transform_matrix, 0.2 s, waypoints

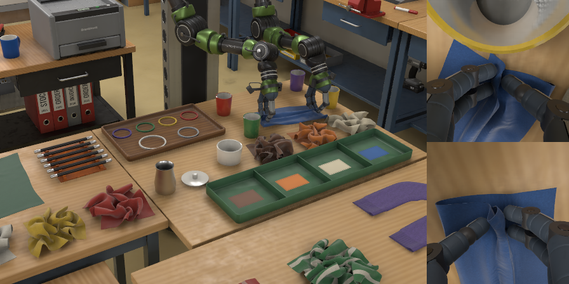R 595 77 18, -6 -2 -100, -100 5 6, 16, tips 0 -18 145, 12 14 147, -12 17 146. L 595 284 19, -6 -1 -100, 95 31 -6, 6, tips 0 13 146, 12 -10 147, -12 -12 147. Base. Camera 2314 -736 1003, -81 29 -50, 32 95 1
right matrix: -0.044 -0.997 -0.063 0.595 -0.999 0.045 -0.017 0.077 0.020 0.062 -0.998 0.018; gripper: 0.016; thumb: 0.000 -0.018 0.145; index: 0.012 0.014 0.147; middle: -0.012 0.017 0.146
left matrix: -0.313 0.948 -0.058 0.595 0.950 0.313 -0.014 0.284 0.005 -0.059 -0.998 0.019; gripper: 0.006; thumb: 0.000 0.013 0.146; index: 0.012 -0.010 0.147; middle: -0.012 -0.012 0.147
base: 0.000 0.000 0.000

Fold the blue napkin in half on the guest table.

right matrix: -0.044 -0.997 -0.067 0.594 -0.999 0.045 -0.018 0.077 0.021 0.066 -0.998 0.017; gripper: 0.010; thumb: 0.000 -0.015 0.146; index: 0.012 0.009 0.147; middle: -0.012 0.013 0.146
left matrix: -0.313 0.947 -0.067 0.593 0.950 0.312 -0.016 0.284 0.005 -0.069 -0.998 0.015; gripper: 0.000; thumb: 0.000 0.009 0.146; index: 0.012 -0.004 0.147; middle: -0.012 -0.006 0.147
